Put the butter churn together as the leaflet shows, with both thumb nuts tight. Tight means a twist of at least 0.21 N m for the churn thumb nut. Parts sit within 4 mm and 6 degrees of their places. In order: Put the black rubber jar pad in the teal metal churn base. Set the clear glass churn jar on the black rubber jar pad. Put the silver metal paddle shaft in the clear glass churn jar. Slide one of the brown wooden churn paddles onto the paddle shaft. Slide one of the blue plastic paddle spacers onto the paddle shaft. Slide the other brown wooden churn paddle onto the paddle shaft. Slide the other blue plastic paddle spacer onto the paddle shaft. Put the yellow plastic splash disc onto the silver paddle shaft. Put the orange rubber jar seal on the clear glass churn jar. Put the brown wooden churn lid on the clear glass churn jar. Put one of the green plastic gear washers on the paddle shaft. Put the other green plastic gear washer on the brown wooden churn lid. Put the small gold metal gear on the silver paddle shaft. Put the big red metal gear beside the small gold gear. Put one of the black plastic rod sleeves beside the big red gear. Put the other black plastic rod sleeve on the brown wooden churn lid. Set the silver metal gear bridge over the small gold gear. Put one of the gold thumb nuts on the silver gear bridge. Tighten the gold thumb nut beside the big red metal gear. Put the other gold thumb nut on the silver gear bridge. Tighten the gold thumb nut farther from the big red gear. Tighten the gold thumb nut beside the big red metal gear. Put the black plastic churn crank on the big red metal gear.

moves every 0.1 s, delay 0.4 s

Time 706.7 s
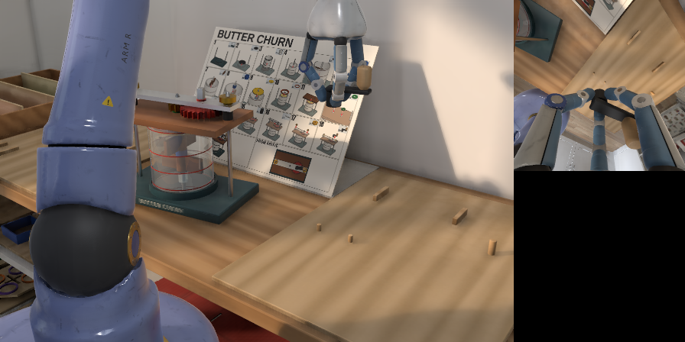C523 R527559468501600501588499453019t500484646i515509646m483509646e464501419

R463494517500498500500t501508496
R463496518500498500500
R462497517500498501500
R463497516500498501500
R465497516500498501500e488503504
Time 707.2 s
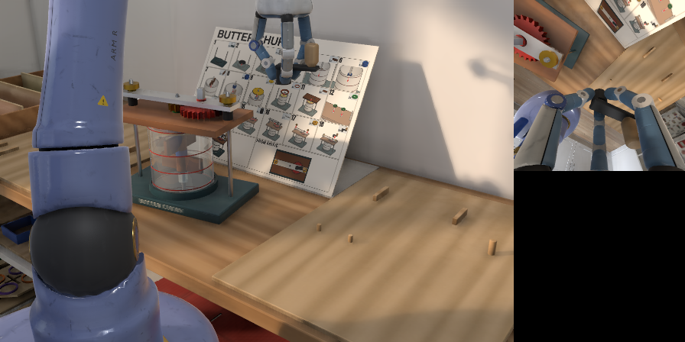C523 R508553477501600501590499457020t500483647i515509646m483510646e457499415

R466497515500498500500
R470498514
R475500512500499501500
R479501511
R483502509
